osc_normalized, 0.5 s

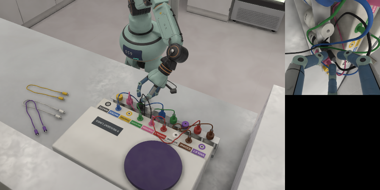R 570 366 141, 54 -35 -77, 64 -42 64, 24, tips 0 -20 147, 17 10 146, -17 10 146. Base. Camera 1342 798 1027, -62 -35 -70, -50 87 1

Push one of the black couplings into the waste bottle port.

[0.000, 0.000, 0.000, 0.000, 0.000, 0.000, 0.86, 0.000, 0.000, 0.000, -0.067, -0.033, -0.017, 0.060, -0.034, -0.017, 0.000, 0.000, 0.000]
